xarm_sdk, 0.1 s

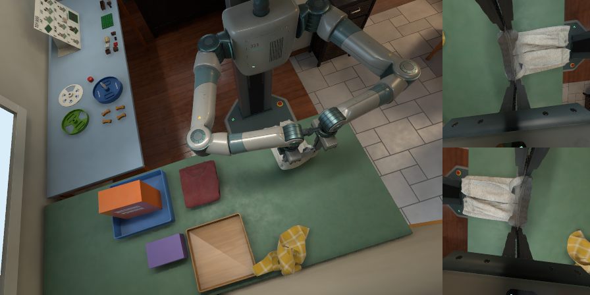R 578 -67 164, -1 0 -100, 100 3 -1, 5. L 572 81 167, 0 0 -100, -100 -2 0, 5. Base. Camera 903 -292 1244, -40 -4 -91, 27 95 -16
right.set_servo_cartesian([578.3, -67.4, 163.9, -179.7, 0.0, 91.5])
right.set_gripper_position(32)
left.set_servo_cartesian([571.7, 81.3, 166.8, 179.8, 0.1, -88.8])
left.set_gripper_position(33)
base.move(0.0, 0.0, 0.0)

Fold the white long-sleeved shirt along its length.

right.set_servo_cartesian([576.8, -67.3, 164.8, -179.9, 0.1, 91.6])
right.set_gripper_position(0)
left.set_servo_cartesian([570.3, 81.6, 167.6, 180.0, 0.2, -88.8])
left.set_gripper_position(0)
base.move(-30.1, -1.0, 0.1)
